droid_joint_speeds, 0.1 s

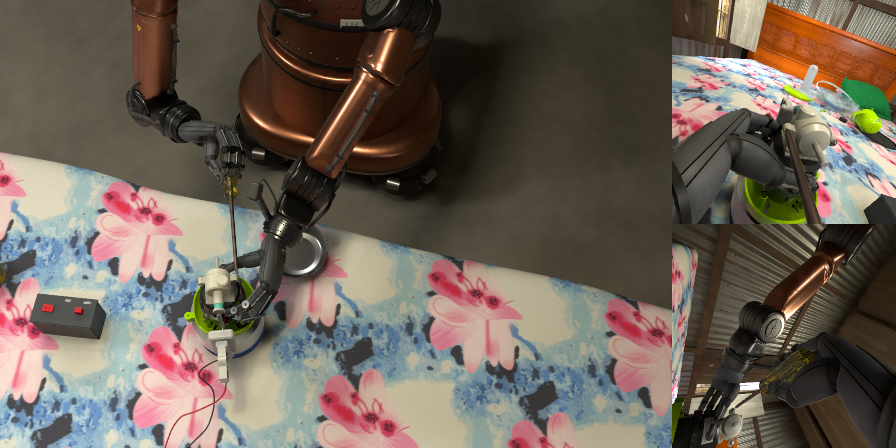R joints 2 85 -26 76 -60 -100 -34, 591 -52 181, 84 52 -17, -32 72 62, 13, tips 9 27 104, 17 52 105, -1 53 105, -10 47 102. L joints 6 101 22 35 -26 -22 53, 772 -5 137, 56 -75 -35, -81 -59 -1, 56, tips 13 -3 106, 18 -71 105, 3 -72 105, -11 -76 102. Torso joints 6. Camera 1172 264 1273, -44 -11 -89, -25 97 1

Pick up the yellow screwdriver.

[0.01, 0.02, 0.01, -0.10, 0.01, 0.04, 0.06, 1.00, 0.000, 0.000, 0.000, 0.000, 0.000, 0.000, 0.000, 0.000, 0.000, 0.000, 0.000, 0.000, 0.00, 0.00, 0.00, 0.00, 0.00, 0.00, 0.00, 0.49, 0.000, 0.000, 0.000, 0.000, 0.000, 0.000, 0.000, 0.000, 0.000, 0.000, 0.000, 0.000, 0.000]
